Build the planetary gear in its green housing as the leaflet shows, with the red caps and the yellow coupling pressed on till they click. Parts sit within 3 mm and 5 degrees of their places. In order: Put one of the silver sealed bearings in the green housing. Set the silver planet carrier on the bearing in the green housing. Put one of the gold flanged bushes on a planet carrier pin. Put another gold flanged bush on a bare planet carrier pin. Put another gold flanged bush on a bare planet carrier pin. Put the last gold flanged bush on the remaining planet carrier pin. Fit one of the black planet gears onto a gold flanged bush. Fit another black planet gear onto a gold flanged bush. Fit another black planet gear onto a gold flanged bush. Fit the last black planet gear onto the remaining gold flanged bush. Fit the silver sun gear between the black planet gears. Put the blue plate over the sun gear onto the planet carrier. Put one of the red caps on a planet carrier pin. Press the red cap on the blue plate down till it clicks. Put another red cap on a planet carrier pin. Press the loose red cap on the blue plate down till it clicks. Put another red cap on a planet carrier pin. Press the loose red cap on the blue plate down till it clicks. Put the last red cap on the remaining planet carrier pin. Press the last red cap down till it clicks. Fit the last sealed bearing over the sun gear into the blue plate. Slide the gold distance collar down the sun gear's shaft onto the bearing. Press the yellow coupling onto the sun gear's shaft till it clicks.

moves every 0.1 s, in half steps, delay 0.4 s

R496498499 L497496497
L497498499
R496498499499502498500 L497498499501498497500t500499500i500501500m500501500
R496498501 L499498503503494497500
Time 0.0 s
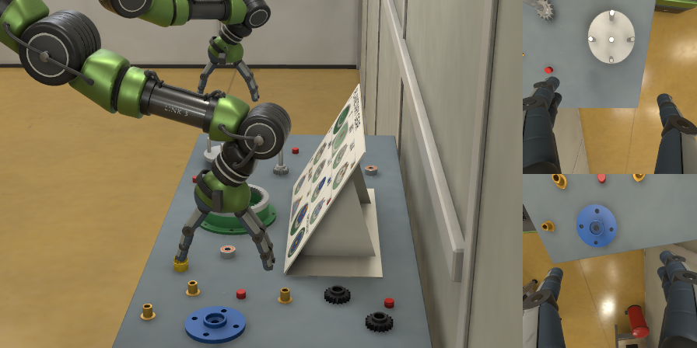C523 R481673562500600500599500484126t500425646i512574647m488574647e418586575 L473673781500600500401500516126t500575645i512426647m488426647e418597734

R498498501497504497500t500501500i500499500m500499500 L499498504504492494500
R499500504496508495500t500503501i500498501m500498501 L500498506508488493500t500497501i500502501m500502501
R502500506494510494500t500507503i500495502m500495502 L501498508509484490500t500493503i500505502m500505502
R505500509493512492500t500503501i500498501m500498501 L502498510512478487500t500496501i500503501m500503501
R508500510490514491500t500508503i500493502m500493502 L500498513513474484500t500490503i500508502m500508502
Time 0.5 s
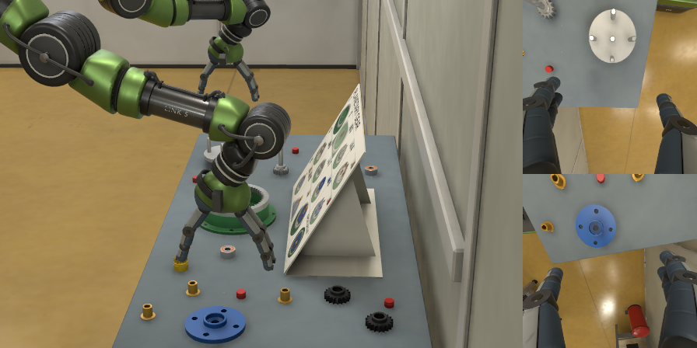C523 R481673562501600499599499483126t500425646i512574647m488574647e418587576 L473673781501600501401501514126t500574646i512427647m488427647e418597734

R509502512490518489500t500498499i500501499m500501499 L501496515515468482500t500501499i500499499m500499499
R509502512489522487500t500509502i500493502m500493502 L502494516516464479500t500491502i500507502m500507502
R507502514489524487500t500497497i500501498m500501498 L502492518518462479500t500503497i500499498m500499498
R505500515489524487500t500503501i500497501m500497501 L498490518518460479500t500498500i500503500m500503500
R506498517489524487500t500511502i500491502m500491502 L495490517518458479500t500490501i500509501m500509501
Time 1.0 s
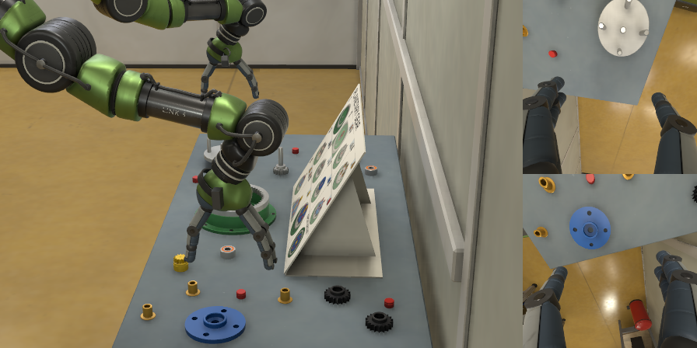C523 R483673564505600494597494476119t500432648i512568649m488568649e416590577 L474673784508599508400508501117t500566648i512433648m488433648e416599733

R504496518491524486500t500499499i500501499m500501499 L494488517516458479500t500500499i500499499m500499499
R502494518491524488500t500506501i500496501m500496501 L491486516516458479500t500495500i500503500m500503500
R500494517493524488500t500493496i500505497m500505497 L488484515513458478500t500505497i500498498m500498498
R498492518493526488500t500497497i500501498m500501498 L485484512513456478500t500500498i500501498m500501498
R495492521493526488500t500497497 L483482511511456479500i500501499m500501499
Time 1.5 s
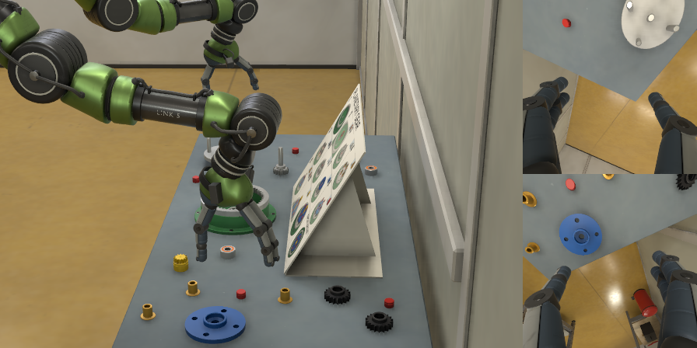C523 R486673567512598484590482460105t500440649i512562650m488562650e411596581 L475672788518595525407525474103t500559648i512439649m488439649e409605731

R493492522494526489500t500501499i500498499m500498499 L480482509512456481500t500498499i500503499m500503499
R491492522496526489500t500504501i500498500m500498500 L478482510510456481500t500492501i500506501m500506501
R491490522496526489500t500514502i500490502m500490502 L476480509510456481500t500482502i500513502m500513502
R491488522496526489500t500504500i500498500m500498500 L475480507508456480500t500495501i500503501m500503501
R487488524498526490500t500511501i500491501m500491501 L474480503506456481500t500490500i500508500m500508500
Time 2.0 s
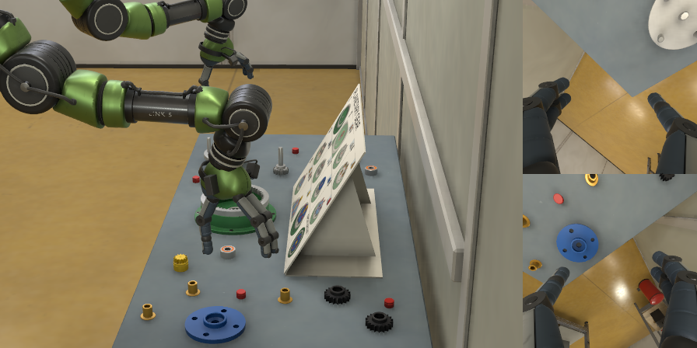C523 R486672571516596476580473447111t500435646i512564647m488564647e405601584 L473669792522589539422540451105t500561645i512439647m488439647e403609728

R487488522498526490500t500496499i500501499m500501499 L470480500506456481500t500504499i500496499m500496499
R483488523498526490500t500502500i500500499m500500499 L470480498504456482500t500497499i500501499m500501499
R483488523500526489500t500508499i500495500m500495500 L467478497504456482500t500504499i500498499m500498499
R479488525501526491500t500499499i500501499m500501499 L466476495502456482500t500500499
R478486527501526491500t500507500i500493500m500493500 L466478493502456482500t500493499i500506500m500506500
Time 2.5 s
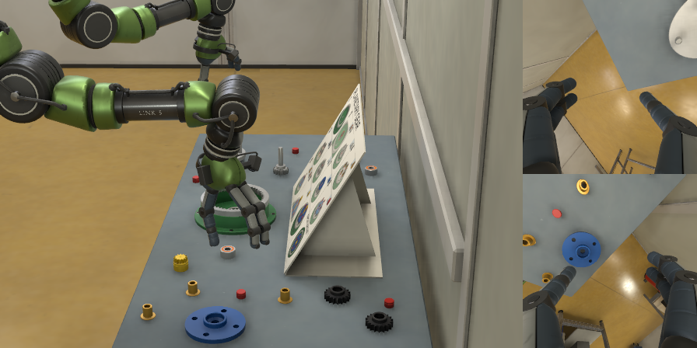C523 R484670576518594471567466434093t500446647i512556648m488556648e399606586 L468665794519584550446552434083t500548647i512449648m488449648e397613725

R476484528502526493500t500495499i500500499m500500499 L466478489500454483500t500499500i500501500m500501500
R476484528504526492500t500498499i500501499m500501499 L465478487498454484500t500491500i500508500m500508500
R474484529504526492500i500500499m500500499 L464478483498456484500t500502500i500503500m500503500
R472484527504526492500t500501500 L462478482496456484500t500495500
R470482528506526494500t500503500i500497500m500497500 L461478480496456484500t500492499i500506500m500506500
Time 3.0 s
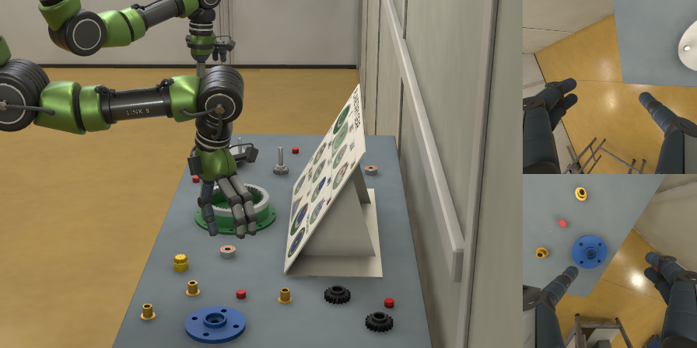C523 R481668581519593467552463423087t500449646i512553647m488553647e393610589 L462661793513581557475558422079t500546645i512450647m488450647e391616722

R468482529506526494500t500509501i500494501m500494501 L460480478494456483500t500499500i500501500m500501500
R466482529507526495500t500503500i500496500m500496500 L461480474494456483500t500501500i500501500m500501500
R464482530507524495500t500508500i500492500m500492500 L459480470494458483500t500502501i500501500m500501500
R462482531507524495500t500501500i500498500m500498500 L461478468492458484500t500498500
R462480531509524497500t500500499i500499500m500499500 L462478467490458484500t500491499i500505499m500505499
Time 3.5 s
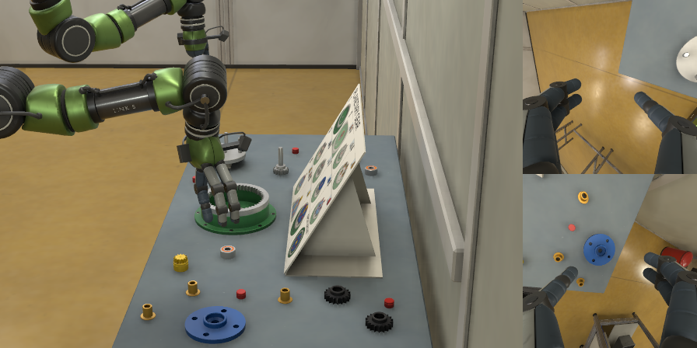C523 R477665586517593467537463415088t500448645i512553646m488553646e387613590 L455658790505582557503557418068t500540645i512455647m488455647e387618719

R460480531509526497500t500498500 L462476467488458485500t500498500i500505500m500505500
R460478531510526498500t500500499i500499500m500499500 L462476465488458485500t500496500
R459478534510524498500t500501500 L462476461488460485500t500491499i500509500m500509500
R457478535512524498500 L463476456486460486500t500497500i500502500m500502500
R455478535512524498500t500503500i500498500m500498500 L466476453486460486500t500492499i500507499m500507499
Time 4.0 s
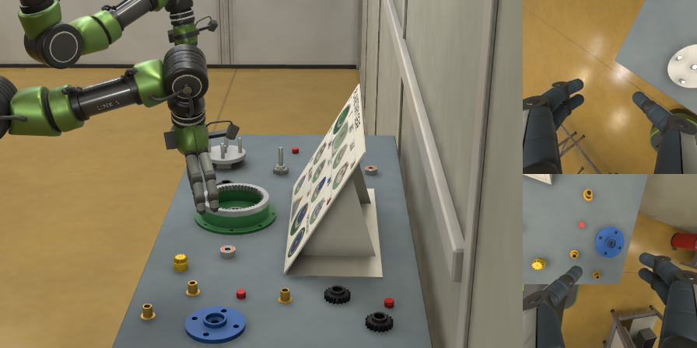C523 R470661592515594469521466408077t500453645i512547647m488547647e380616591 L448654785498585553533551421063t500538645i512458646m488458646e380620715

R455476535513524500500t500508500i500494500m500494500 L466476453484460487500t500502501i500501500m500501500
R455474535513522500500t500503500i500498500m500498500 L468476452484460487500i500502500m500502500
R452472532513522500500t500509500i500493500m500493500 L469476450482462485500t500502500
R450472531515522501500t500499500i500498500m500498500 L470474447480462486500t500498500i500501500m500501500
R448470532515522501500t500501500i500499500m500499500 L469472445480464486500t500492498i500505499m500505499
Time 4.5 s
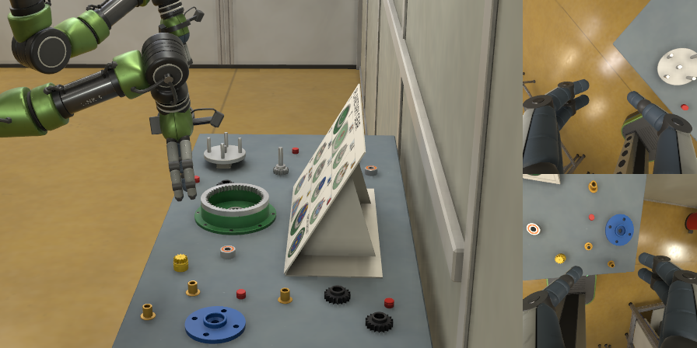C523 R461657600511596474503474404072t500456645i512545647m488545647e371619592 L440649776493590543561538431048t500531645i512466646m488466646e374622709

R448470532516522503500t500498500i500499500m500499500 L471470443480464486500t500498500i500501500m500501500
R447470534516522503500t500501500 L472470442478464487500t500490498i500509499m500509499
R447470534516520503500t500503500i500498500m500498500 L474470441478466487500t500500501i500503501m500503501
R445470535517520505500t500508500i500494500m500494500 L476470441476466487500t500495500i500504500m500504500
R447468534517518505500t500503500i500497500m500497500 L478470440477468489500t500489497i500509498m500509498
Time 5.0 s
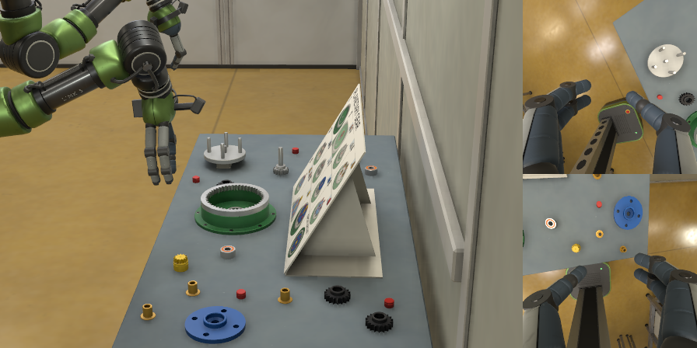C523 R453652607508598481490482402064t500459645i512541647m488541647e365621592 L435645766492595530579525444044t500529645i512468646m488468646e369623706

R450470533515518505500t500510498i500492499m500492499 L479470444477470489500t500498500i500502500m500502500
R455472529514516503500t500498500i500499500m500499500 L482472449479474490500t500495499i500505499m500505499
R458478526512514504500 L482474456482478492500t500506502i500499501m500499501
R465482521510510503500t500495501 L484476463485484493500
R472484517508508504500 L486480469487486494500i500499501m500499501
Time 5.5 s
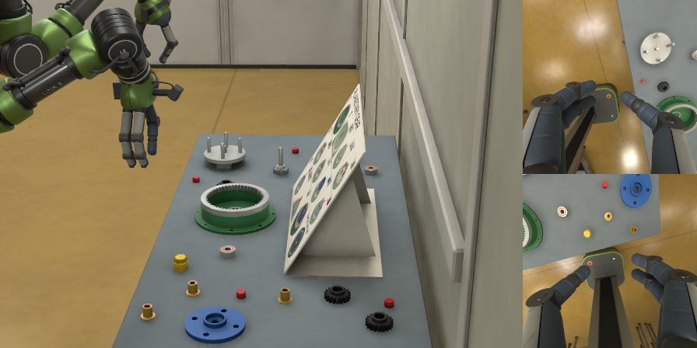C523 R442646614503600491476492403055t500465645i512537647m488537647e358622592 L431639754495599514592510461027t500520644i512476645m488476645e364623701

R479486512507506502500 L491486476490490497500
R484490508505504502500 L492488484493492498500
L494492489
hold
R496498501 L497498497
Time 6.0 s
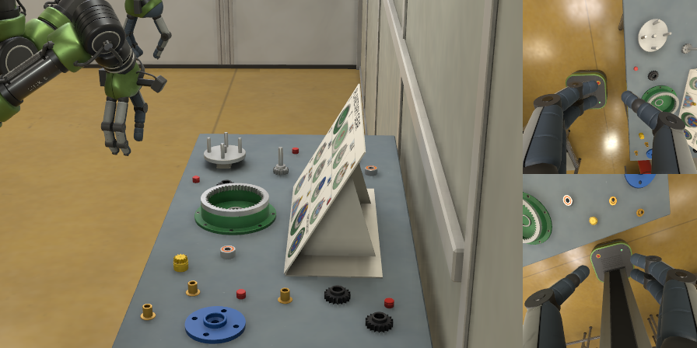C523 R435642619500600498468499405055t500463645i512535647m488535647e352623592 L428634746499600502597501474032t500525645i512476646m488476646e360623697

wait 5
R497498497 L496498499
hold
R495498498 L495498498
hold
hold
L497498499
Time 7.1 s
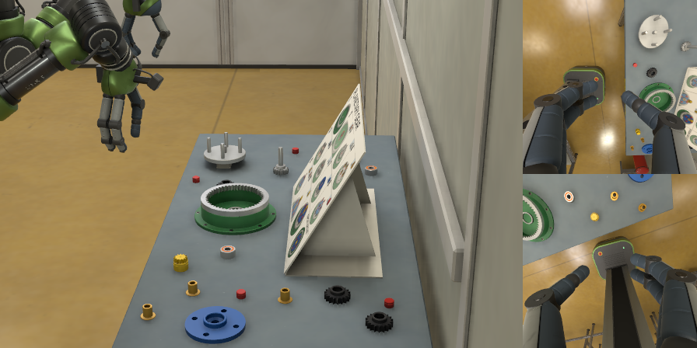C523 R434641620500600500467500406055t500463645i512535647m488535647e352623592 L427633744500600500597500476032t500525645i512476646m488476646e360623696

hold
B501501500
B508505500
B519512500
B532519500
L510506505500500500500 B542526500
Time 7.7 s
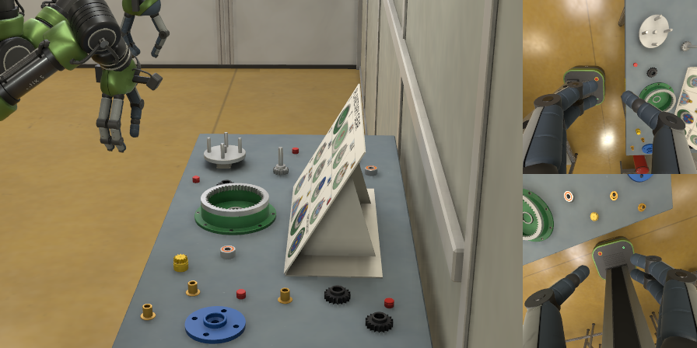C523 R434641620500600500467500406055t500463645i512535647m488535647e351623592 L427633744500600500597500476032t500525645i512476646m488476646e359623696

B550531500
L510504505 B553533500
B552532500
B547529500
B539524500
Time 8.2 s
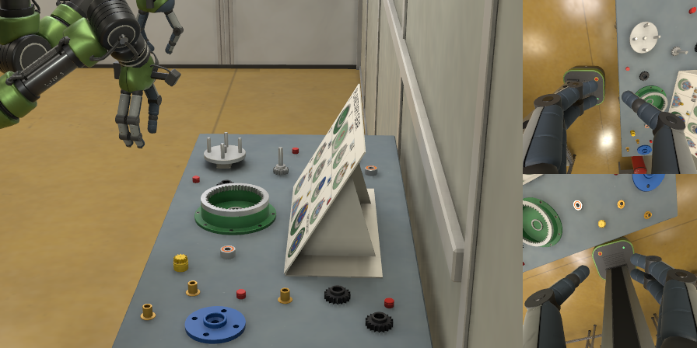C523 R448641626500600500467500406055t500463645i512536647m488536647e370623599 L441633750500600500597500476032t500525645i512476646m488476646e378623704

B528518500
B516510500
hold
hold
hold
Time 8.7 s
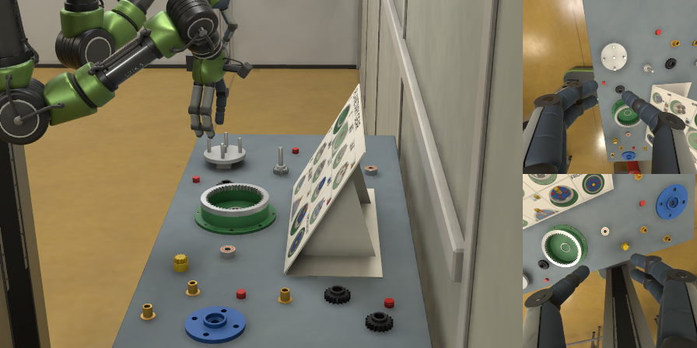C523 R476641638499600499467499406055t500463645i512536647m488536647e394623609 L470634762500600500597500476032t500525645i512476646m488476646e402623713

hold
hold
hold
hold
hold
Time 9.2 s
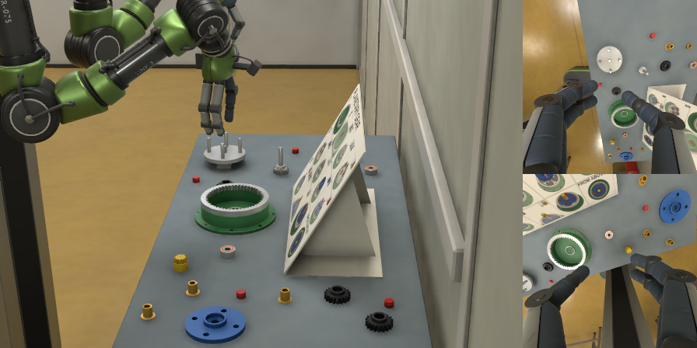C523 R477641638500600500467500406055t500463645i512536647m488536647e395623610 L470633762500600500597500476032t500525645i512476646m488476646e403623714

hold
hold
hold
hold
L500500500
